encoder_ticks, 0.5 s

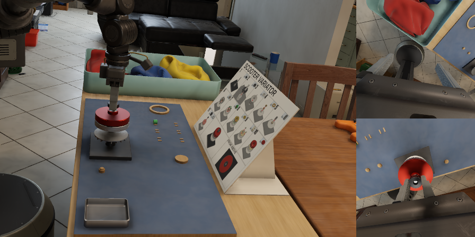R joints 14 118 -20 124 -71 20 -33, 286 -563 159, -1 0 -100, -46 -89 0, 29. L joints 150 -3 -113 102 -47 53 -156, 386 -28 324, 0 0 -100, 0 -100 0, 110. Torso joints 595. Base. Camera -190 -1580 623, 52 75 -40, 85 -52 13
2205,3391,1826,3462,1235,2279,1672,29,3757,2013,767,3212,1515,2650,277,110,595,0,0,2048

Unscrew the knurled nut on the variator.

2201,3399,1821,3460,1245,2287,1394,24,3757,2013,767,3213,1515,2650,277,110,595,0,0,2048
